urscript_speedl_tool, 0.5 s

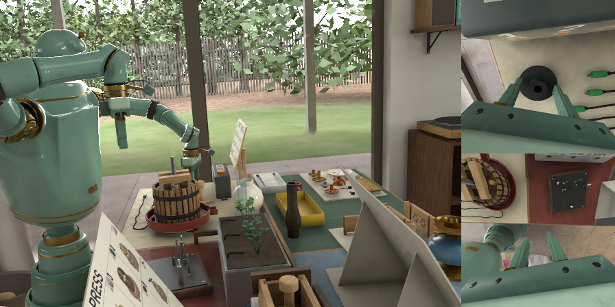R -300 198 1091, -1 100 0, 34 0 -94, 36. L -190 508 1710, 0 100 0, -24 0 -97, 62. Base. Camera 1332, -2 22 98, 100 7 0

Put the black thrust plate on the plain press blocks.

speedl(in_tool([0.000, 0.000, 0.000, 0.00, 0.00, 0.00]), a=5) # right
rq_move(172) # right
speedl(in_tool([-0.003, 0.000, -0.025, 0.00, 0.00, 0.00]), a=5) # left
rq_move(255) # left
set_base([0.000, 0.000, 0.000])
